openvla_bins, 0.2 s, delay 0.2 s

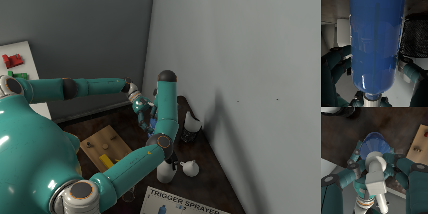R -1 28 1738, -11 57 82, -57 64 -52, 25, tips 0 -21 145, 12 21 146, -12 21 146. L -13 79 1812, 62 77 -19, 75 -50 44, 65, tips 0 41 145, 12 -42 146, -12 -41 147. Base. Camera 2300, 11 -56 -82

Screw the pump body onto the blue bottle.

128 129 128 118 176 195 22 128 128 128 128 127 128 128 128 128 128 128 128 128 128 128 103 128 128 128 128 128 128 128 128 128 128 128 128
